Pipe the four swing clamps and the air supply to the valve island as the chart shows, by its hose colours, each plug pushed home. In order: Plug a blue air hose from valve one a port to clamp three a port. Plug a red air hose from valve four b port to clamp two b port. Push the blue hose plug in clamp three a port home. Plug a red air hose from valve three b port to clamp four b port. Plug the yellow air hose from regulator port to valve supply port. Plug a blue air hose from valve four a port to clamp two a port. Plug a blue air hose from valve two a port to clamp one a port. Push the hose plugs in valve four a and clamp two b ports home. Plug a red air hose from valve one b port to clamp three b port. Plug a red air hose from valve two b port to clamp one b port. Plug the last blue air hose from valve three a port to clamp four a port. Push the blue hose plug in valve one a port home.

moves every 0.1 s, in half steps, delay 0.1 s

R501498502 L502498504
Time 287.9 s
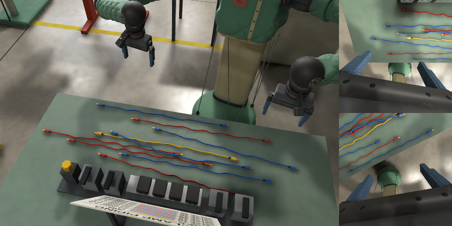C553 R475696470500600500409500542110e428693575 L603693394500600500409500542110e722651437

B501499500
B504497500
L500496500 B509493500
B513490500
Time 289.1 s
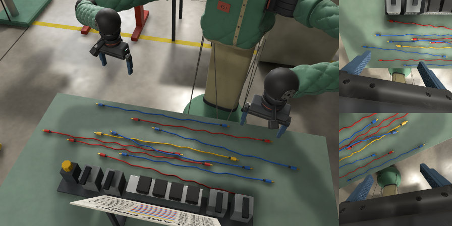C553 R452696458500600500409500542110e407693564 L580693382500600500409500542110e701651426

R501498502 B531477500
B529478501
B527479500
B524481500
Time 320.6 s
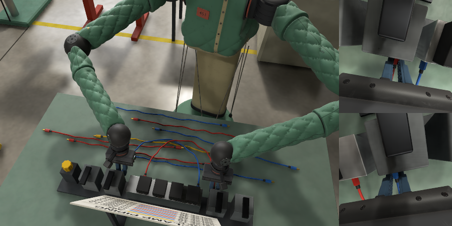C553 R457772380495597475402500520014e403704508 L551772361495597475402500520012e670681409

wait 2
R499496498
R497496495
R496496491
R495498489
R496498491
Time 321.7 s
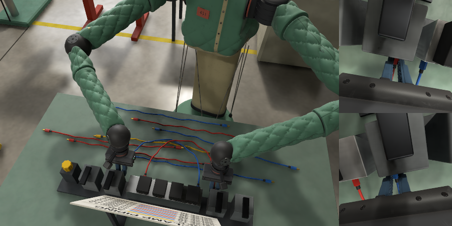C553 R457772380495597476402500520013e404704507 L551772361495597475402501520012e670681409

hold
R501496506
hold
hold
R501496506500500500515 L498496505500500500515
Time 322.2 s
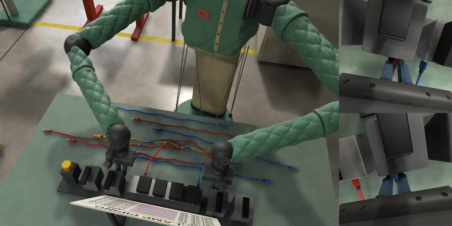C553 R457772380495597475402500520013e403704508 L551772361495597475402500520012e670681409

R500496504500500500508 L500496504500500500509
hold
L501496502
R500494504 L499494503
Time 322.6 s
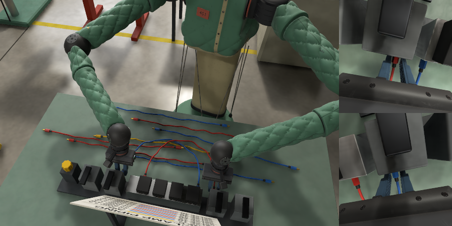C553 R457772380495597475402500520021e403704508 L551772362495597475402500520021e670681409

R500486509 L501490506
R499464516 L501476513
R490446527500504500500 L501460517500496500500
R466446540500516500500 L495452527500484500500
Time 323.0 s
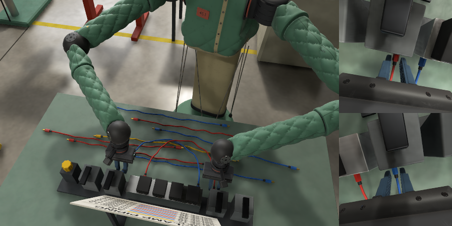C553 R456766383494597475402500521021e401701510 L551768363495597475402500520021e672679410

R442458551500528500506 L487454539500470500506
R427472556500534500500 L475462547500464500500e462490485
R421480554500536500500 L468470550500462500500
R419484553500536500500 L465478549500460500500
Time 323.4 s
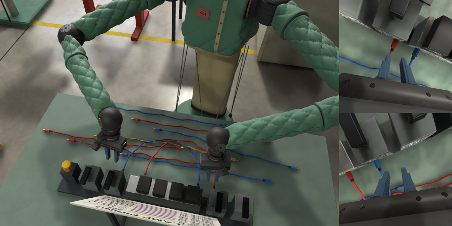C553 R443760393489597476409500542027e394699521 L547761371501597474400500497027e668676408

R419486553500538500500 L464484552500458500500
R419490553500538500500 L465488554500460500500
R419492553502536499500 L465490554500460500500
R419492553502536499500 L465490554500460500500
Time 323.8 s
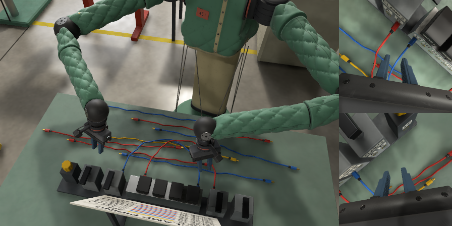C553 R428758402484597479421500561027e389697529 L541759380507597475404500472027e662677406

R418492551500538500500 L464492552500460500500
R418494551500538500500 L464494552500460500500
R418496551500536500500 L463496553500460500500
R420498550500536500500 L464498550500460500500e432512487
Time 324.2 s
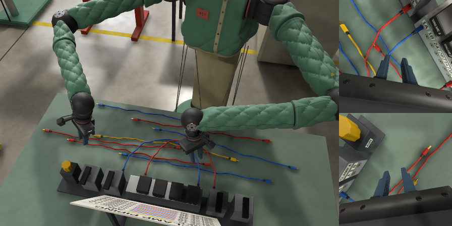C553 R411758412480597484440500580027e384696541 L533758391514597478416500446027e652678403

R420498550501536502500 L464498550500460500500
R422500550501536502500 L465500549500462500500
R422502550500538500500 L466502551500462500500
R422502550500538500500 L466506551500460500500
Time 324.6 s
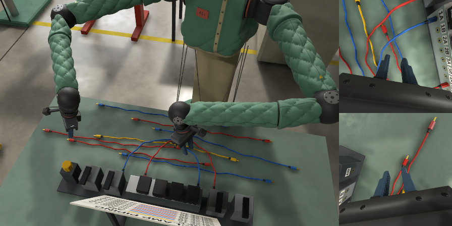C553 R394758423476597490462500592027e381695551 L526758401519597483434500425027e640680401

R420504550500538500500 L464508552500460500500
R423506547501536502500 L465510549500462500500
R421510548501536502500 L465512549500460500500
R426514545500536500500 L467518544500460500500
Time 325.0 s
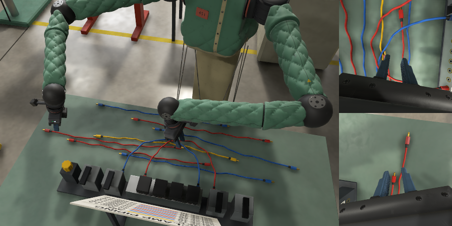C553 R375760434475597498491500600027e378695561 L517761412524597490462500408027e627686400

R432520543500536500500 L473522537500462500500
R449522532501534502500 L482526528500464500500
R464522523501532502500 L491524519501464502500
R485516511500522500500 L498516510501476502500
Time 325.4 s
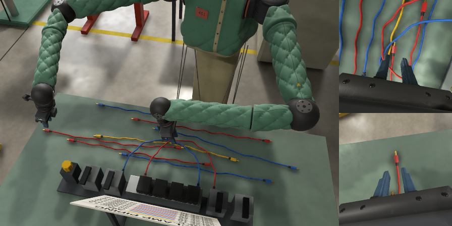C553 R364765440475597504513500599027e378696565 L512765418526596496484500401027e622691401

R496508506500510500500 L502506504500490500500
L501500502
hold
hold
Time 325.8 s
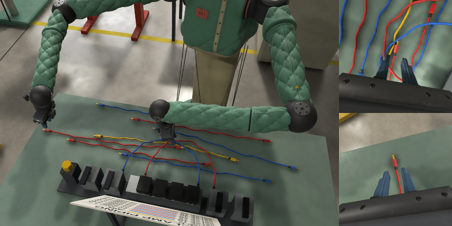C553 R363767441475597505520500598027e378697565 L512767418526596498492500400027e621694401

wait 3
R504496500 L504498500
R506494499 L506498499
hold
L504496500
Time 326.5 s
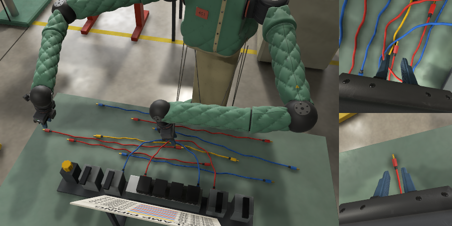C553 R363767441475597505520500598027e378697564 L512767418526596498492500400027e622694401

R503496501
hold
R503498501498500501503 L501498502500498500493
R501506502 L496504502
R496516502 L490510502500500500500
R492532502500500500496 L483522501500502500500e468512502
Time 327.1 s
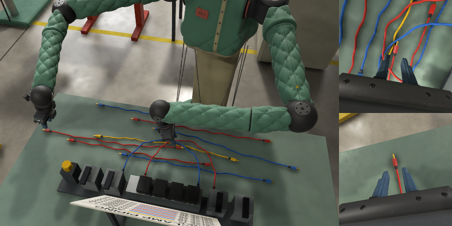C553 R363768441475597505520500598030e378698565 L512768418526596498493500400020e620694401

R490542502 L479532498
R489548505 L484540499501502502500
R491544504 L494540501
R493536503 L507542501
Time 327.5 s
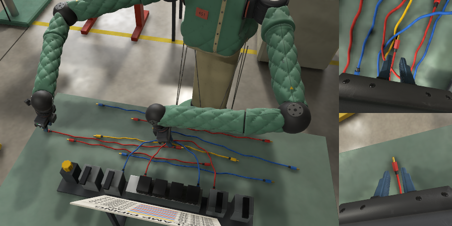C553 R360777441475597505520500598026e379700564 L508774418526596498491500400020e617696401

R495524503 L512538501
R499512503 L511526499
R501504502 L507514501
R501500502
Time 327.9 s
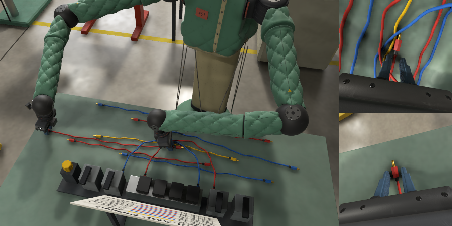C553 R359783441475597505520500598026e379703564 L509782418526597498491500400020e617701402

hold
R501498502501500502474 L503498501498500501504
hold
hold
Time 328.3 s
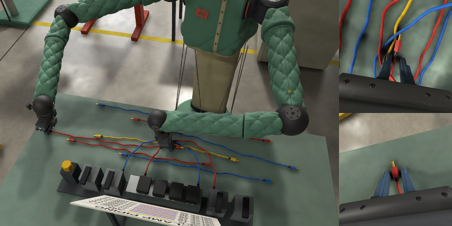C553 R359783441475597505520500598026e379703563 L509783418526597498491500400020e617701402

hold
hold
L505498502
L509498505
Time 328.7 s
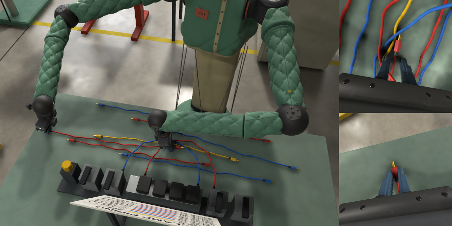C553 R359783441475597505520500598013e379703563 L509783418526597498491500400024e618701402

R503498501 L517500503
L525500502
L530500499
L532502498
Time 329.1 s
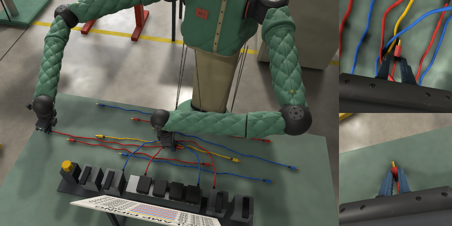C553 R359783441475597505520500598013e379703563 L512783418525597498491500400024e620701402

L525502497
L517502499
L511502499
hold
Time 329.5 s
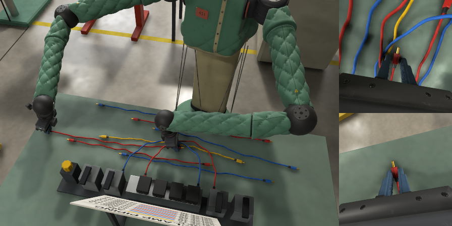C553 R359783441474597505520500598013e379703563 L516783418525597498491500400024e625700402

L504502500500502500476
hold
hold
hold
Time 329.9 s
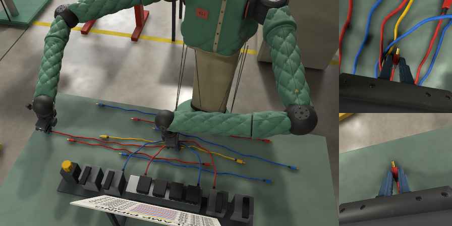C553 R359783441474597505520500598013e380703563 L516783418526597498491500400014e625700402

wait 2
R504490500 L503498492
R509476500 L500490487
R515446500e499484487 L497470484
R523420498500498500500e497474488 L490446487
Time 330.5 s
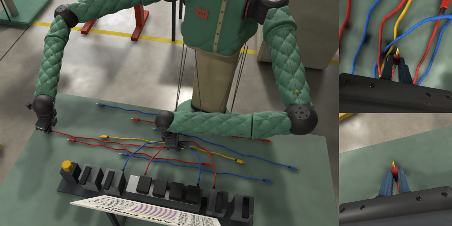C553 R359782441474597505520500598013e379702563 L516782416526597498490500400014e625700402

R529404496500490500500 L484428494500512500500
R532402494499478498500 L480422500500524500500
R540404490500470500500 L479422503500534500500
R548410484500464500500 L480422500500536500500
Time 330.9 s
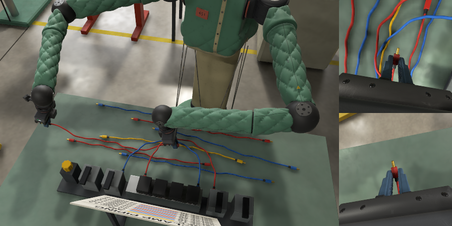C553 R364765440474597503513500599013e378695566 L513770415525597496483500402014e623693401

R559416479502462499500 L481422498500540500500
R568422475502462499500 L483422492500540500500
R577434471500464500500 L487424486500540500500
R582442467500462500500 L486422480500540500500e488452497
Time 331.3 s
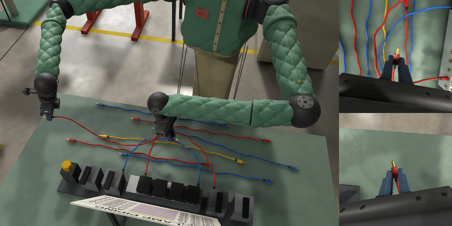C553 R377746436474597496483500599013e377689564 L508753413523597488453500411014e620681400

R583452466500464500500 L488424475500540500500e490452498
R585456465500464500500 L488428470500540500500e495456498
R589458463500462500500 L490436460501540502500
R588464462499462498500 L491452451501540502500
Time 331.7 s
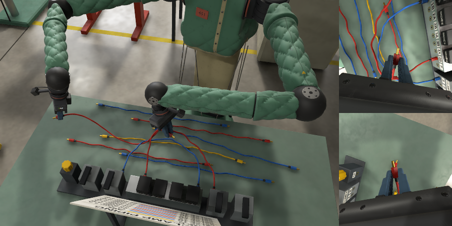C553 R392738429476596490461500592013e378688559 L506740409520596482433500426014e620673399

R590474456499464498500 L489484443500540500500
R589488450500462500500e519504432 L486516441500540500500
R582510444500462500500e522508428 L486544445500540500500
R572530442500462500500 L489558452499540503500
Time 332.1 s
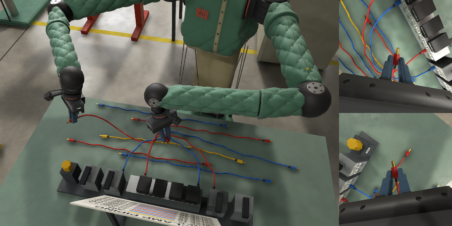C553 R409733420480597484439500579013e380687549 L503736398514597478415501448014e621670399

R558552444500464500500 L490564460499540503500
R544562447500464500500 L493564466498540501500
R532572450500462500500 L493564470500540500500
R523578454497462499500 L493564470500538500500
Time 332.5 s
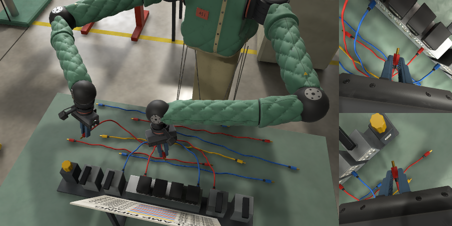C553 R421743408485597480420500560013e384691538 L500749388507597475403500474014e622675399

R517582457497462499500 L493566470501538502500
R514580458498464501500 L494564472499540503500
R513574461500464500500 L495556474499540503500
R512560468500468500500 L496548478500534500500
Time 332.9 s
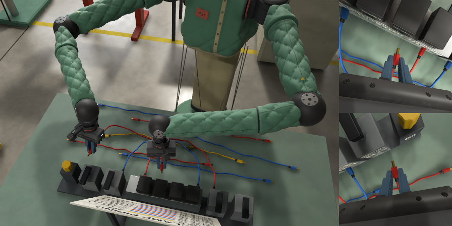C553 R425761398491597476407500536013e388698531 L498763382500597475400500502014e623682400

R510544478498478501500 L499534483500524500500
R507528486498490501500 L499522489
R506512493 L501510497
R503504497 L502504499
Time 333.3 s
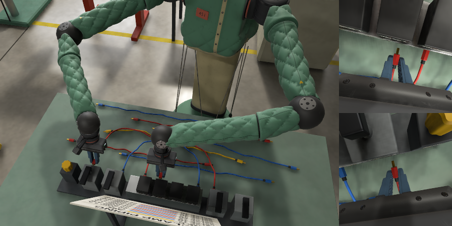C553 R426771393495597475402500520013e391703527 L497772377495597475402500520014e623686400

R502500499
hold
hold
hold
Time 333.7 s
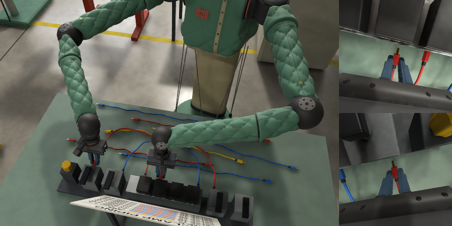C553 R426772392495597475402500520013e391703527 L497772377495597475402500520014e623686400

L501496502500502500500
hold
R502496504
hold
hold
